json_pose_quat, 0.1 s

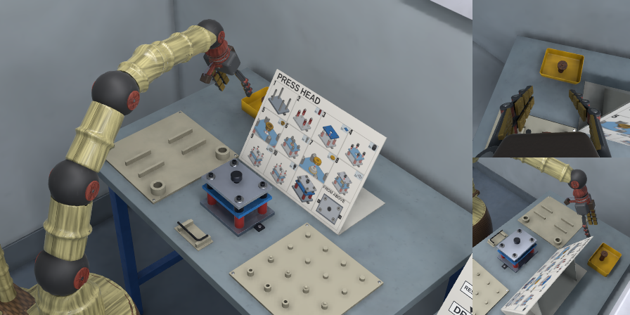R 837 105 154, 44 3 -90, 8 -100 1, 80. Base. Camera -615 -1058 1470, 59 47 -65, 62 -79 -1
{"arm": {"position": [0.837, 0.105, 0.154], "rotation": [0.005, -0.973, -0.038, -0.226], "gripper": 0.080}, "base": [0.000, 0.000, 0.000]}

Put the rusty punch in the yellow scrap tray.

{"arm": {"position": [0.827, 0.109, 0.160], "rotation": [0.006, -0.975, -0.037, -0.221], "gripper": 0.081}}
